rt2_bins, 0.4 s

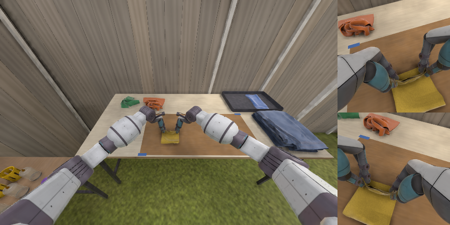R 698 -67 835, -29 35 -89, 95 0 -31, 0, tips 18 49 154, 28 64 155, 6 65 155. L 702 41 835, -29 -35 -89, -95 0 31, 0, tips 18 -48 153, 30 -63 155, 6 -64 154. Base. Head 0 42. Camera 119 0 1550, 74 0 -67, 0 -100 0

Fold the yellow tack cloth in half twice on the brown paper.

0 129 128 127 128 128 128 254 128 128 128 128 128 128 128 128 128 128 127 128 127 129 128 255 128 128 128 128 128 128 128 128 128 128 128 128 128 128
